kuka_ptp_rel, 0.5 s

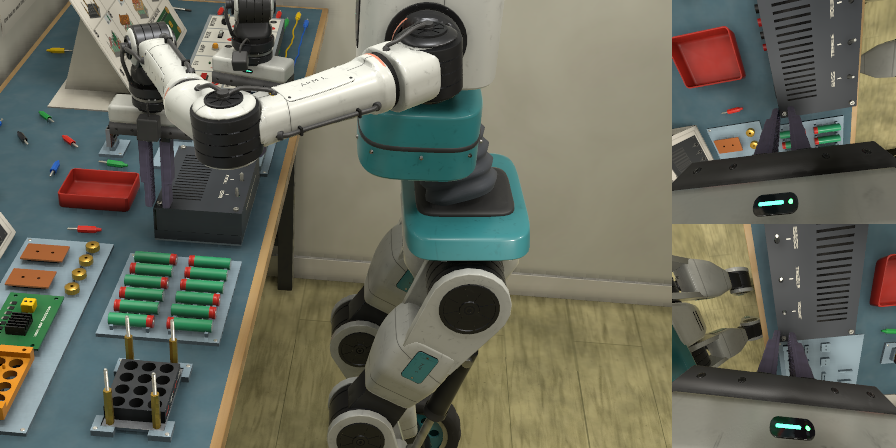R joints 90 22 -97 122 87 -84 -152, 312 -40 77, 0 0 -100, 95 -31 0, 16. L joints 84 37 -88 103 85 -90 151, 447 143 78, 0 0 -100, -100 9 0, 16. Torso joints 344. Base. Camera 178 1660 984, -1 -85 -53, -100 -1 4

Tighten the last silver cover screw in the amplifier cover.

R: PTP_REL {A1 0.02, A2 -0.26, A3 -0.03, A4 -0.11, A5 -0.03, A6 -0.16, A7 -7.53}
L: PTP_REL {A1 -0.35, A2 -0.06, A3 0.40, A4 -0.10, A5 -0.20, A6 -0.34, A7 7.88}
